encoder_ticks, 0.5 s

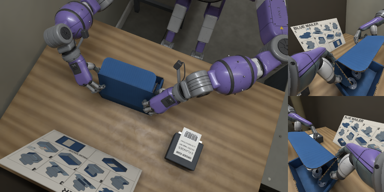R joints 93 36 -26 65 79 -89 -5, 624 -228 970, -25 39 -89, 89 46 -5, 38, tips 15 20 124, 24 74 125, 6 73 125, -10 40 67. L joints 119 29 -85 79 93 -52 34, 617 -19 970, -22 -40 -89, -91 41 4, 38, tips 15 -20 125, 21 -73 125, 5 -73 125, -12 -74 121. Torso joints 368. Base. Camera 850 54 1792, -27 -12 -96, -38 92 -1
3102,2460,1749,2793,2952,1032,1995,38,15,20,124,24,74,125,6,73,125,-10,40,67,3399,2376,1084,2951,3107,1462,2436,38,15,-20,125,21,-73,125,5,-73,125,-12,-74,121,368,0,0,2048

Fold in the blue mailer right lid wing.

3002,2519,1789,2950,2969,1117,2005,36,17,23,124,24,74,125,6,73,125,-10,40,67,3423,2432,1027,3089,2976,1555,2549,38,16,-20,124,21,-72,125,4,-74,125,-12,-74,121,365,0,0,2048
